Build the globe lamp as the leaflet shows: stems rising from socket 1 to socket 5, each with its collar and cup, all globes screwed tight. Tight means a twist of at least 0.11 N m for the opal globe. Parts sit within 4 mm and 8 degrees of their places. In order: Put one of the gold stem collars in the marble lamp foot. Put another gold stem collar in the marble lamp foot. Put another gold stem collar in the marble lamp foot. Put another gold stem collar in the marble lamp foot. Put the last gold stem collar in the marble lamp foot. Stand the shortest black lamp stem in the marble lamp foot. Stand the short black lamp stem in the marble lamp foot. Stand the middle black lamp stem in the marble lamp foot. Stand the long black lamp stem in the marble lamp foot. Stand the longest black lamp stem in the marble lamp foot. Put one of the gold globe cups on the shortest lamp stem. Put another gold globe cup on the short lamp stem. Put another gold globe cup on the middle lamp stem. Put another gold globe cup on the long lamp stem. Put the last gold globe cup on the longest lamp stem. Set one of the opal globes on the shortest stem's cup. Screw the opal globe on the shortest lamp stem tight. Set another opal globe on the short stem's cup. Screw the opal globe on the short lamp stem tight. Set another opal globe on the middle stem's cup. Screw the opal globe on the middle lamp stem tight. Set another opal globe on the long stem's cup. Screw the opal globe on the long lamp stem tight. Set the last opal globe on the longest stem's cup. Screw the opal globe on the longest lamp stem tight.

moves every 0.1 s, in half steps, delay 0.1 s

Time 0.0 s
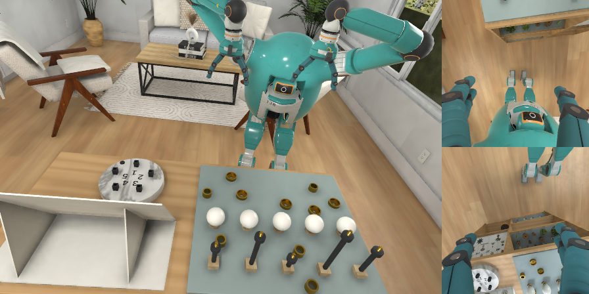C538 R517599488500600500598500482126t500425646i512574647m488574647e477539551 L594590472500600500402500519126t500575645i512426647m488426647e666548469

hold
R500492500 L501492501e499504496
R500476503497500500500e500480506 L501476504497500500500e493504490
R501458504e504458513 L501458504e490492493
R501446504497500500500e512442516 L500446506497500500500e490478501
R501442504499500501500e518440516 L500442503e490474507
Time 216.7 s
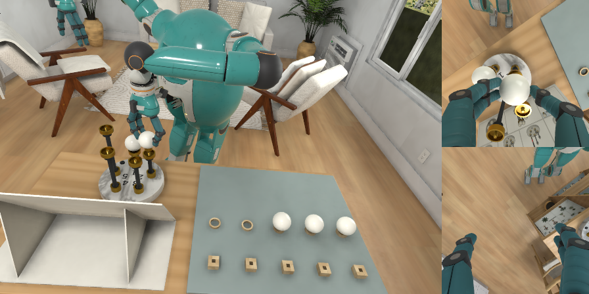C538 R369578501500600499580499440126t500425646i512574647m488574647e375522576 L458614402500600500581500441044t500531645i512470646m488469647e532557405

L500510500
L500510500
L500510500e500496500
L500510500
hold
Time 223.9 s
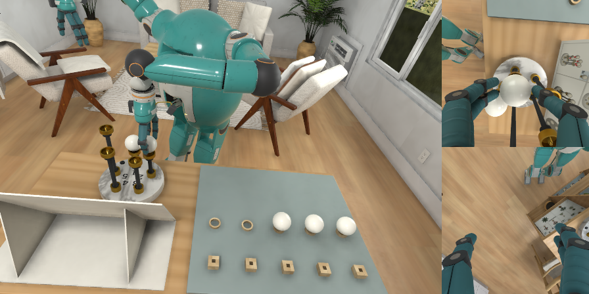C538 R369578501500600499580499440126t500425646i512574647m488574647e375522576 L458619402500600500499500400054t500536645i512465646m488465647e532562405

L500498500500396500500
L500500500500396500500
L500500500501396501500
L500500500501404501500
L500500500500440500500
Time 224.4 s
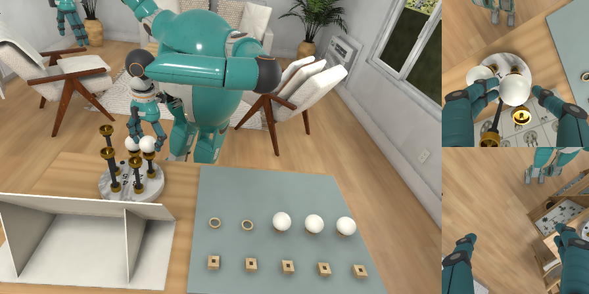C538 R369578501500600499580499440126t500425646i512574647m488574647e375522576 L458619402500600500584500446054t500536645i512465646m488465647e532560405

L500500500500478500500
hold
hold
L500500500500504500500t500496500i500504500m500504500
L500500500500508500500m500505500
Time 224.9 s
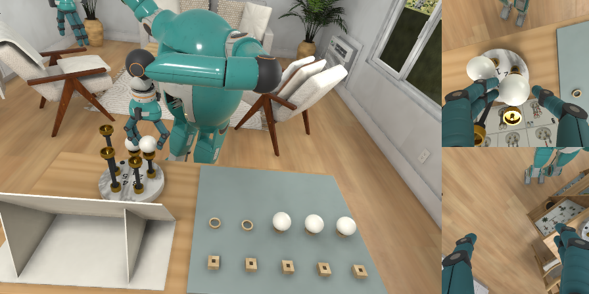C538 R369578501500600499580499440126t500425646i512574647m488574647e375522576 L458618402500600500596500470054t500536645i512465646m488465647e532560405

L499500501500520500500t500496500i500505500
L499500501500538500500t500496500i500505500m500505500
L500500500500568500500t500500501i500501500m500501500
L500500500500592500500t500493499i500505499m500506499
L500502500500602500500t500484496i500510498m500511497e500500500
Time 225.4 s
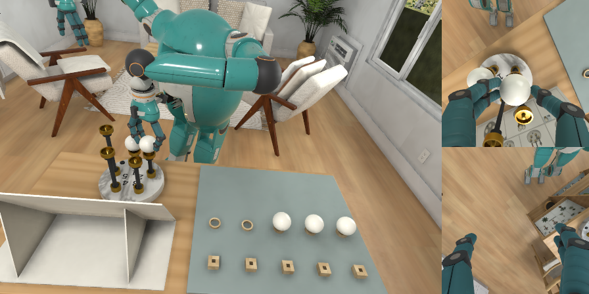C538 R369578501500600499580499440126t500425646i512574647m488574647e375522576 L458618402500600500576500435047t500533646i512469646m488469647e532560405

L500502500500606500500t500478493i500515496m500516496
L500500500499604499500
L500500500500604500500t500479494i500516496m500517496
L500500500500606500500
L500500500499604501500
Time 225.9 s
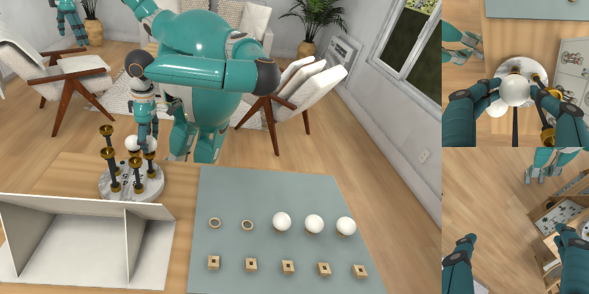C538 R369578501500600499580499440126t500425646i512574647m488574647e375522576 L458619402500600500486500401043t500530645i512470646m488470646e532562405

L500500500499604501500
L500500500500606500500
L500500500500606500500e500498500
L500500500500604500500
L501500501500604500500
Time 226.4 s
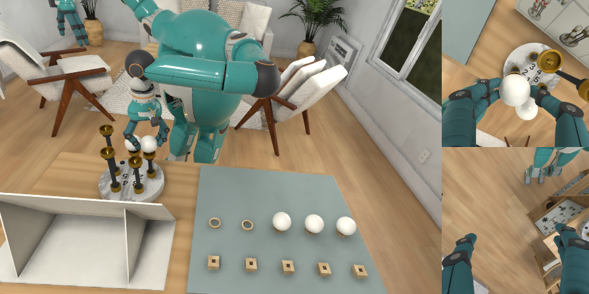C538 R369578501500600499580499440126t500425646i512574647m488574647e375522576 L457619402500600500409500458043t500530645i512470646m488470646e532563405

L501500501500606500500
L501500499500606500500
L500500500499604501500
L500500500499604501500
L500500500500604500500
